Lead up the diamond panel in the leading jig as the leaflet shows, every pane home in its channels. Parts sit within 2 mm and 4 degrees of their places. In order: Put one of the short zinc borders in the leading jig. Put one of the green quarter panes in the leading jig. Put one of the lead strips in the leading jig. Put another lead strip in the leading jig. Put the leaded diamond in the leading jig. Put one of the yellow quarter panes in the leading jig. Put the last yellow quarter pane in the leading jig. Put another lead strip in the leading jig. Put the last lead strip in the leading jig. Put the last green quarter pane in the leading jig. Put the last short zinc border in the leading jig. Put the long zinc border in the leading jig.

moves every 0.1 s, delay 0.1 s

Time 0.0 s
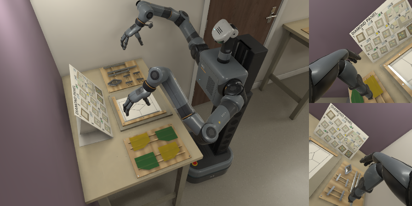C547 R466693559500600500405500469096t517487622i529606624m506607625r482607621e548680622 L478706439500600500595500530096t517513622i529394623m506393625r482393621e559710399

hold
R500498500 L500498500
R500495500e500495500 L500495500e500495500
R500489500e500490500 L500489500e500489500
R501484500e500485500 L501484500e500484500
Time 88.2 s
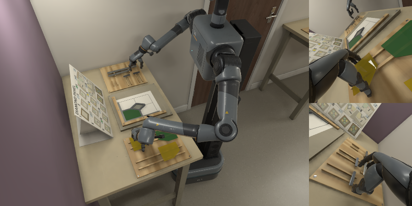C547 R467750574498600500403498475041t517507624i527586625m506544575r487540567e567682625 L480761423489599498536502407090t517509623i528402625m506403624r487460566e575689388

Lt500489502i499508500m500503500r500500498
Lt500481503i499511500m500505500r500500497
Lt501480503m500508500
Lt501480503i499512501m500510500r500500497
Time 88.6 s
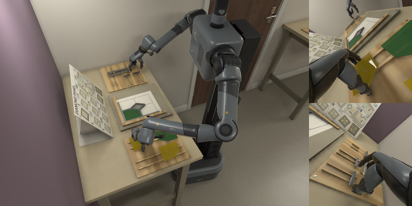C547 R467750574498600500403498475041t517507624i527586625m506544575r487540567e567682625 L480761422489599498536502407084t516505624i528405624m506404624r487460564e575689388

Li499513501r500500497
L500499500
L500498500r500500497
L500497500
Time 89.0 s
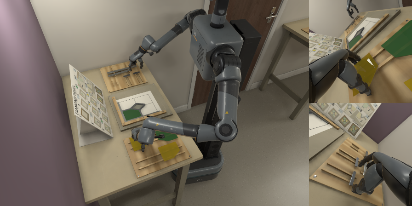C547 R467750574498600500403498475041t517507624i527586625m506544575r487540567e567682625 L480761423489599498536502407084t516505624i528406625m506405625r487460561e575689388

L500493501
L499487502r500499498
L497482509
L494478520
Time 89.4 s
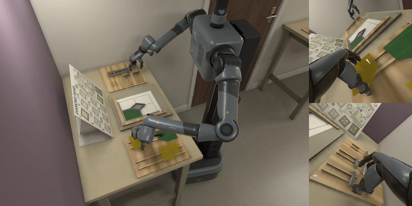C547 R467750574498600500403498475041t517507624i527586625m506544575r487540567e567682625 L479756424489599498536502407084t516506624i528406625m506405625r487459558e575687387

L490479533t502480503r500499498
L485484546
L482491555
L480496558
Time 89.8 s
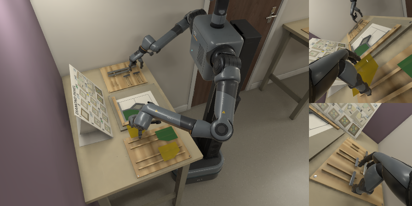C547 R467750574498600500403498475041t517507624i527586625m506544575r487540567e567682625 L474749443490599498536502407084t516506624i528406625m506406625r487458556e567690390

L481498558
L483498558
L483499558
L483499559
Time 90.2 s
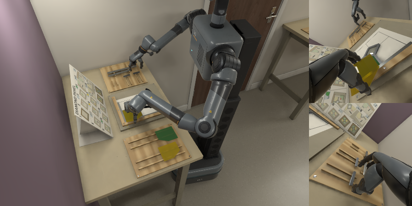C547 R467750574498600500403498475041t517507624i527586625m506544575r487540567e567682625 L466749468490599498537502407082t516505624i528406624m506408625r486458556e554698401

L482500559
L482501557
L484503552
L486506544
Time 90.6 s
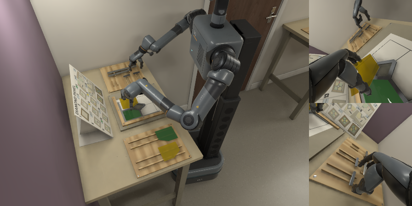C547 R467750575498600500403498475041t517507624i527586625m506544575r487540567e567682625 L459749492490599498536502407082t516505624i528406624m506408625r486458556e541702416

L490510532
L493514519
L496515509
L499515503t502482502i499513501m500504500r500499500
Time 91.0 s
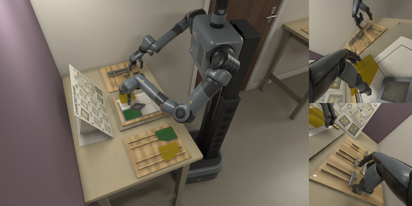C547 R467750575498600500403498475041t517507624i527586625m506544575r487540567e567682625 L455754502490599498536502407082t516505624i528406624m506408625r486458556e536703424

L500513500
L501509499
L501504500
hold
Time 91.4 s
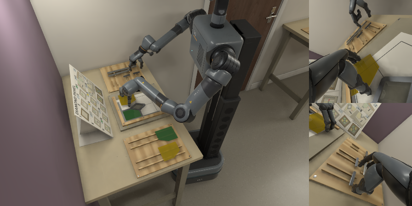C547 R467750574498600500403498475041t517507624i527586625m506544575r487540567e567682625 L455759502490599498536502407082t516505624i528406625m506408625r486457556e537704425

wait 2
Lt501491502i500507501m500502500
Lt500501500i500501500m500501500
Li500499500m500499500
Lt500501500i500498500m500498500
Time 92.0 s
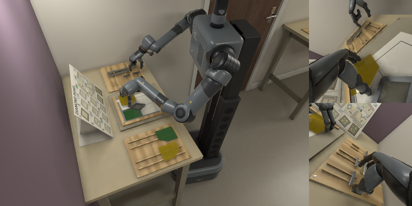C547 R467750574498600500403498475041t517507624i527586625m506544575r487540567e567682625 L455759502489599498536502407084t516508623i528406624m506408625r486457556e537704425

Li500497500m500497500
L500500499t500501500i500497500m500497500
Lt500504499i500495501m500490500r500502504
Lt500503499i500497501m500491500r500503506
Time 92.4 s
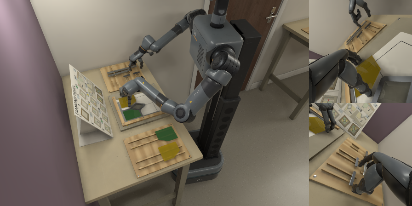C547 R467750575498600500403498475041t517507624i527586625m506544575r487540567e567682625 L455759502489599498536502407089t516508623i528402624m506405625r486457556e537704425

Lt501501500i500498500r500502507
Li500498500r500501506
L501499500501500500500r500500504
Lr500500503
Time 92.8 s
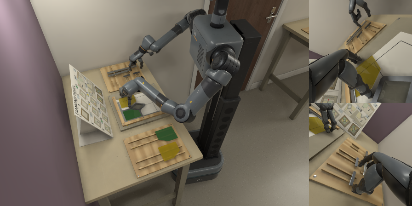C547 R467750575498600500403498475041t517507624i527586625m506544575r487540567e567682625 L455759502489599498536502407096t517510623i529399625m506397625r487460564e537704425

L499496498504498500500
L498493497509496500500
L498490496514494499500
L499488496516491499500
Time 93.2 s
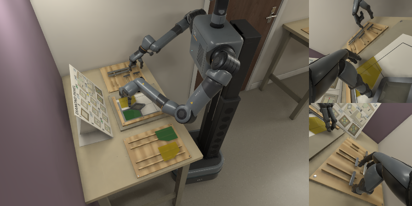C547 R467750575498600500403498475041t517507624i527586625m506544575r487540567e567682625 L455756502490599507540511409096t517510623i529397624m506396625r487460566e540705423

L500489498514487499500
L502494501510482499500
L503498504507478498500
L505500506504475497500
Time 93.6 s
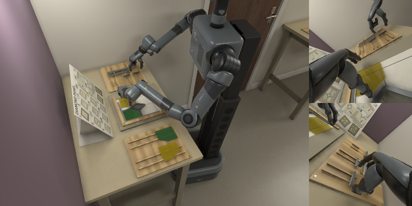C547 R467750574498600500403498475041t517507624i527586625m506544575r487540567e567682625 L455753502488597523559525424096t517510623i529397624m506396625r487460566e550712424

L506500507503474497500
L506500507503473498500
L506500506503473498500e529517535
L506500507503473499500e522511528
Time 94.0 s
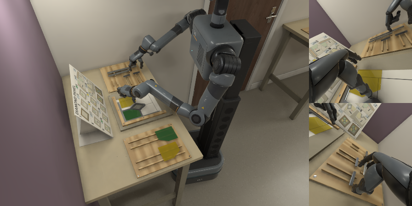C547 R467750574498600500403498475041t517507624i527586625m506544575r487540567e567682625 L457752505484596523585526453096t517510623i529397624m506396625r487460566e563721438

L505500507504474499500e518507525
L505500507504475500500e514504523
L505500506503478500500e509502516
L504500505502484500500e502501507
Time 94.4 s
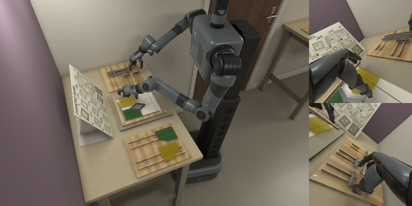C547 R467750575498600500403498475041t517507624i527586625m506544575r487540567e567682625 L458752507477595521596526490096t517510623i529397624m506396625r487460566e570723447

L502500503501490500500e499500502
hold
hold
hold
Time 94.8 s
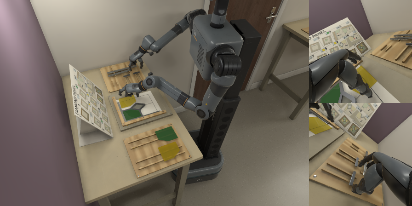C547 R467750575498600500403498475041t517507624i527586625m506544575r487540567e567682625 L459752508474595520597526503096t517510623i529397624m506396625r487460566e569723447

L500503498e498500495
L500505496e497499490
L498508496e495498490
L494508497e492498491
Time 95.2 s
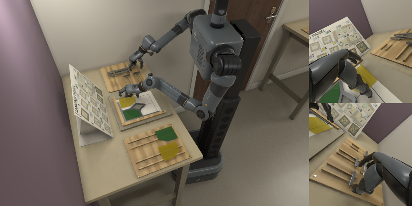C547 R467750575498600500403498475041t517507624i527586625m506544575r487540567e567682625 L459753507474595520597526502096t517510623i529397624m506396625r487460566e568722444

L491506496e489497492
L489502497e487496492
L490500497e488496492
L493500497e489497492
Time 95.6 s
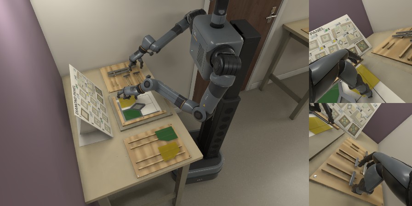C547 R467750575498600500403498475041t517507624i527586625m506544575r487540567e567682625 L455756506474595520597526502096t517510623i529397624m506396625r487460566e563721441

L496500498e492497492
L498499499e494497492
L500497500t499499500e494497492
L500496502e494497493
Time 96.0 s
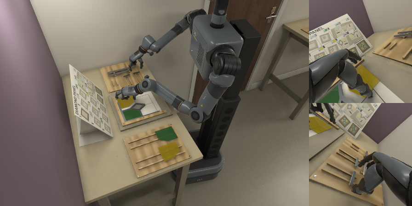C547 R467750574498600500403498475041t517507624i527586625m506544575r487540567e567682625 L453755505474595520597526502096t517510623i529397624m506396625r487460566e559719438

L495493505e490496498
L488492508e482493500
L477495512e468487500
L467498513e459482503
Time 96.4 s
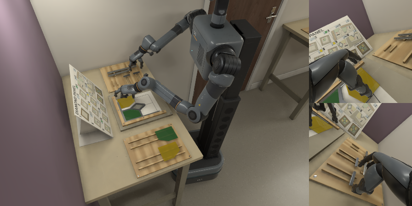C547 R467750574498600500403498475041t517507624i527586625m506544575r487540567e567682625 L450753508474595520597526502096t516509623i529397624m506396625r487460566e551716437

L463500513e463482511
L466501513e471485518
L479504508
L490507501
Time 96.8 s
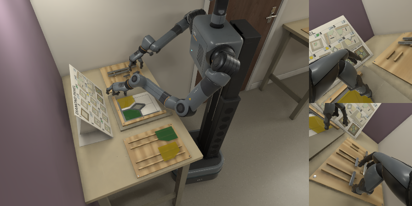C547 R467750575498600500403499475041t517507624i527586625m506544575r487540567e567682625 L435753514475595519597526502096t516509623i529397624m506396625r487460566e538710443

L499507493
L504504487
L506502484
L506501484
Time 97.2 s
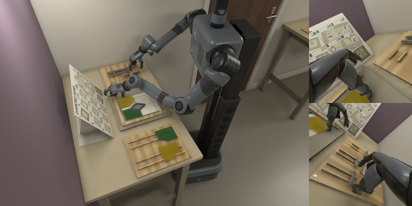C547 R467750574498600500403498475041t517507624i527586625m506544575r487540567e567682625 L435756510474595520597526502096t517509623i529397624m506396625r487460566e540711441

L504500487
L504500489
L503500493
L501500496
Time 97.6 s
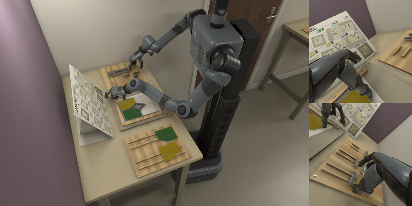C547 R467750575498600500403498475041t517507624i527586625m506544575r487540567e567682625 L437756505474595520597526502096t518509623i529397624m506396625r487460566e543712437

Lt499502500
L500500499t498502499
L499500502
L498498505t497502499
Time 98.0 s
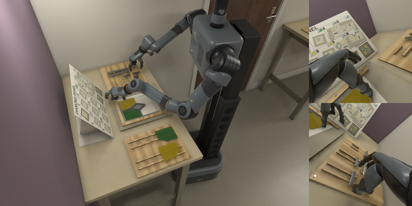C547 R467750575498600500403498475041t517507624i527586625m506544575r487540567e567682625 L437756505474595520597526503096t519509623i529397624m506396625r487460566e542712437

L498490506
L498483506
L498482506t501500500
L499485504e494496498
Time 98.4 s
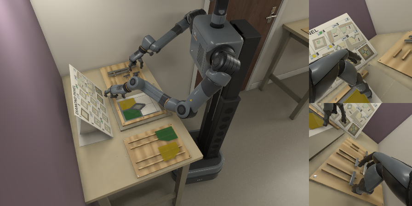C547 R467750574498600500403498475041t517507624i527586625m506544575r487540567e567682625 L436751507474595520597526502096t516510622i529397624m506396625r487460566e541711438

L500491502
hold
L500499500
hold
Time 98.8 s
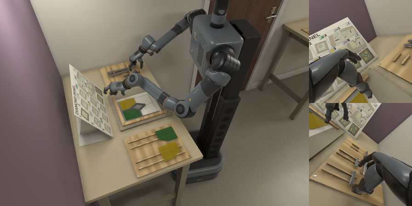C547 R467750574498600500403498475041t517507624i527586625m506544575r487540567e567682625 L436748508474595520597526502096t517510622i529397624m506396625r487460566e540710437

hold
hold
L504500495500497500500
L510500489499494499500
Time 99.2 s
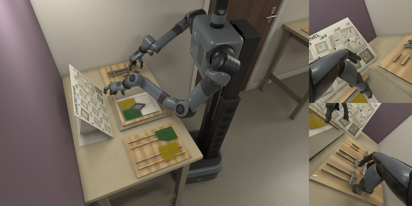C547 R467750575498600500403498475041t517507624i527586625m506544575r487540567e567682625 L436748507474595519597526504096t517510622i529397624m506396625r487460566e540710437

L517500480498489499500
L524501472498484498500
L530501464498479497500e525512493
L535501459497475496500e527511494
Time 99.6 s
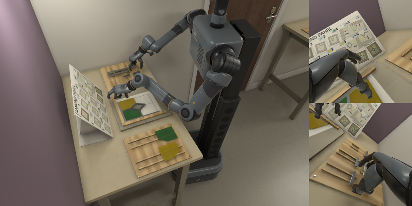C547 R467750575498600500403498475041t517507624i527586625m506544575r487540567e567682625 L445748495473596511594523525096t517510622i529397624m506396625r487460566e549715435

L536501456497474495500
L536501456497474495500
L536500456497474495500
L536500458498474494500e523507500
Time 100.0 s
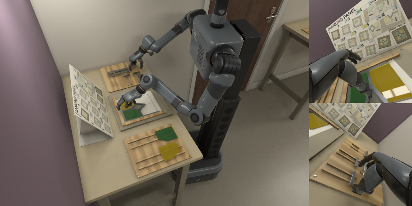C547 R467750574498600500403498475041t517507624i527586625m506544575r487540567e567682625 L461748475478598498580519557096t517510622i529397624m506396625r487460566e561719434

L537500457499474494500
L537500456499474494500
L536501455499474494500
L536501454500474494500e520503500
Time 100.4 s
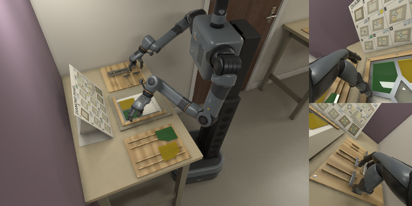C547 R467750574498600500403498475041t517507624i527586625m506544575r487540567e567682625 L476748456488599491554514583096t517510622i529397624m506396625r487460566e572721434

L536502454500474494500e522503504
L535503455501475495500e524504514
L536502455501475495500
L537500455501475495500
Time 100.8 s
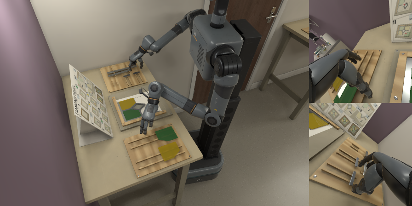C547 R467750574498600500403498475041t517507624i527586625m506544575r487540567e567682625 L492749436498600491521509597096t517510622i529397624m506396625r487460566e582723437

L538500454502474495500
L538502454503474495500e515502518
L535504457503476495500e511502527
L532505462503479496500e506502526
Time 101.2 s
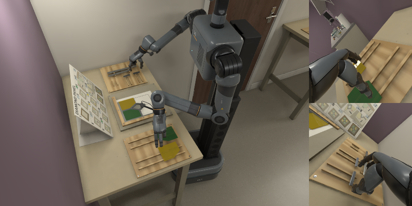C547 R467750574498600500403498475041t517507624i527586625m506544575r487540567e567682625 L508750417507600497485504599096t517510622i529397624m506396625r487460566e588723444

L526506470502483497500e503501518
L520505477501487498500e500501511
L513504484501491498500e499500506
L507503490500495499500
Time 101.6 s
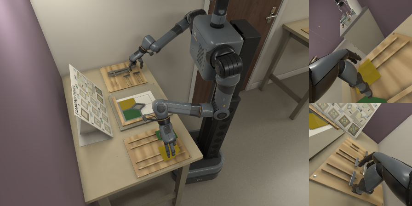C547 R467750574498600500403498475041t517507624i527586625m506544575r487540567e567682625 L517752406511599502465502594096t517510622i529397624m506396625r487460566e589724449

hold
L500501499
L500500500500500500500
hold
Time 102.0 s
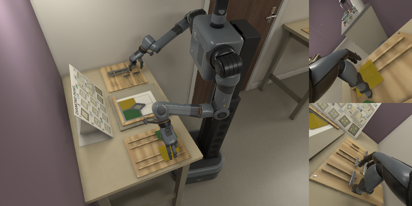C547 R467750575498600500403498475041t517507624i527586625m506544575r487540567e567682625 L518752405511599502464502593096t517510622i529397624m506396625r487460566e589723449

L500501500
L500506499
L499511499
L499516499
L499518499
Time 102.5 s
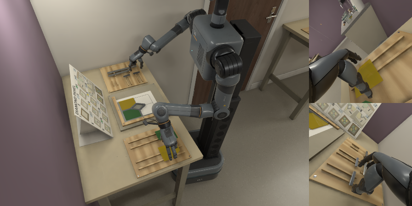C547 R467750574498600500403498475041t517507624i527586625m506544575r487540567e567682625 L517755405511599502464502593096t517510622i529397624m506396625r487460566e589723449

L500514500
L500509500
L500504500
hold
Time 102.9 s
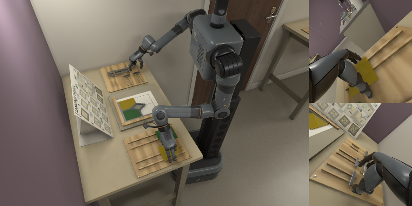C547 R467750574498600500403498475041t517507624i527586625m506544575r487540567e567682625 L517761405511599502464502593096t517510622i529397624m506396625r487460566e590723450

hold
Lt500494501i499506500m500505500
hold
Li499505500m500505500
Lt500502500i500499500m500505500
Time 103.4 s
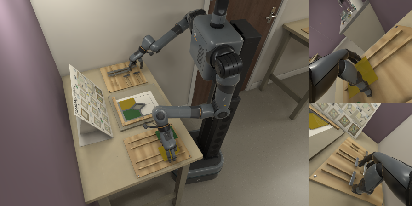C547 R467750574498600500403498475041t517507624i527586625m506544575r487540567e567682625 L517761405511599502464502593089t517507623i528402624m506401625r487460566e590723450

Lm500505500
Lt500499501i500504501m500501500
Lt500489502i499508501m500503500r500500498
L500500500t500481503i499511501m500505500r500500497
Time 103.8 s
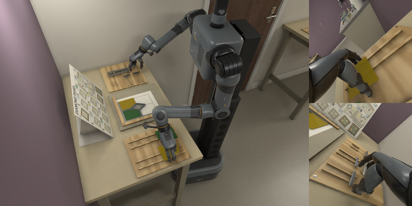C547 R467750574498600500403498475041t517507624i527586625m506544575r487540567e567682625 L517761405511599502464502593088t517508624i528403625m506403625r487460566e590723450

Lt500481503i499509501m500507500
Lt500481503i499511501m500510500r500500497
Lr500500497
hold
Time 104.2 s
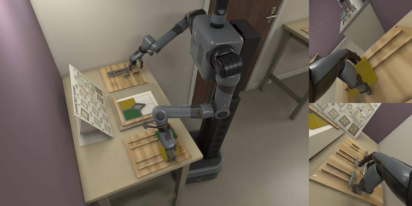C547 R467750575498600500403498475041t517507624i527586625m506544575r487540567e567682625 L517761405511599502464502593084t516505624i528404625m506404625r487460563e590723450

L500500500r500500497
L500498500
L500495500
L500490500t502482503r500499498
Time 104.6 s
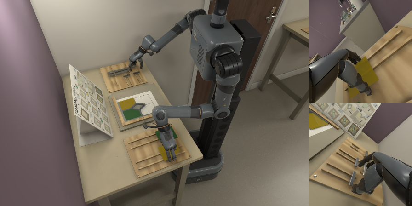C547 R467750574498600500403498475041t517507624i527586625m506544575r487540567e567682625 L517760405511599502464502593084t516505624i528405625m506404625r487460559e590723450

L499485503500503500500
L499480509500508500500
L499479516500515500500r500499499
L498482522500522500500e519498492
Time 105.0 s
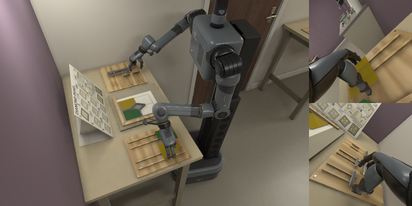C547 R467750574498600500403498475041t517507624i527586625m506544575r487540567e567682625 L517753407511599501472502596084t517505624i528405625m506404625r487459558e592723450

L497488525500526500500e523496489
L496494526500527500500
L495497527500528500500
L494499528500529500500
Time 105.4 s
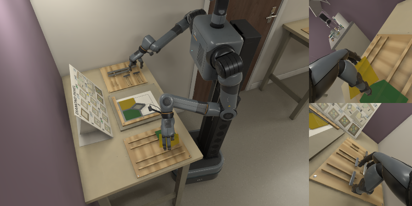C547 R467750574498600500403498475041t517507624i527586625m506544575r487540567e567682625 L515749418510599496510503599084t517505624i528405625m506404625r487458557e602721445

L494499529501528500500
L496500530501528500500e517492483
L496500530501528500500e516491480
L496500529501529500500e514491479
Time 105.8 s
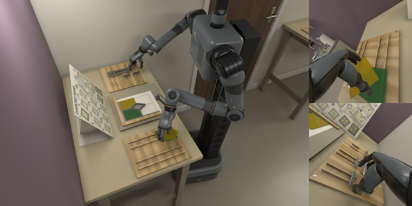C547 R467750575498600500403498475041t517507624i527586625m506544575r487540567e567682625 L513749431508599492551503586084t517505624i528405625m506404625r487458557e609718438

L496500527500528500500e511491480
L496500528500528500500e508491479
L495499528501528500500e505492478
L496499527501528500500
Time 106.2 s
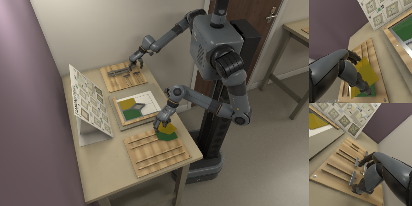C547 R467750574498600500403498475041t517507624i527586625m506544575r487540567e567682625 L511749444505599489582502558084t517505624i528405625m506404625r487458557e612714429

L496500528501529500500
L495500528501529501500
L495501528501528501500
L496500527501528500500
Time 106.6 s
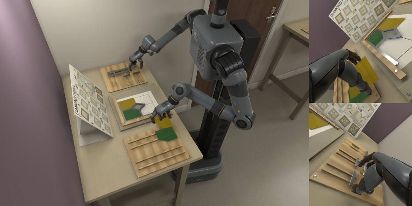C547 R467750574498600500403498475041t517507624i527586625m506544575r487540567e567682625 L509749456500599489598503518084t517505624i528405625m506404625r487458557e611711420

L495500527501529500500e484494475
L494500527500529500500e479494475
L494500527500528500500e476495479
L495499528501528500500e473495481
